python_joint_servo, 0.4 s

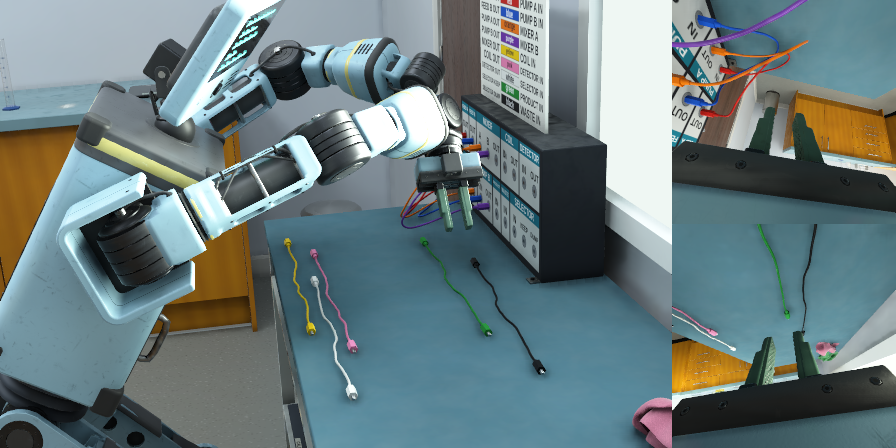R joints 143 -8 -116 49 -83 114 -45, 604 -97 1003, 1 -65 -76, 100 1 0, 24. L joints 151 21 -116 71 -90 113 -53, 604 296 1057, -1 65 -76, -100 -1 1, 24. Torso joints 341. Base. Camera 214 -1639 1540, 11 94 -32, 99 -13 -6
right.servo_j([2.490, -0.136, -2.032, 0.848, -1.442, 1.985, -0.794])
right.gripper.move(0.024)
left.servo_j([2.638, 0.368, -2.033, 1.231, -1.579, 1.977, -0.929])
left.gripper.move(0.024)
torso.move(0.341)
base.move(0.000, 0.000, 0.000)

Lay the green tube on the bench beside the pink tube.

right.servo_j([2.489, -0.139, -2.033, 0.845, -1.443, 1.986, -0.795])
left.servo_j([2.638, 0.370, -2.033, 1.232, -1.580, 1.976, -0.930])
base.move(0.000, -0.056, 0.000)
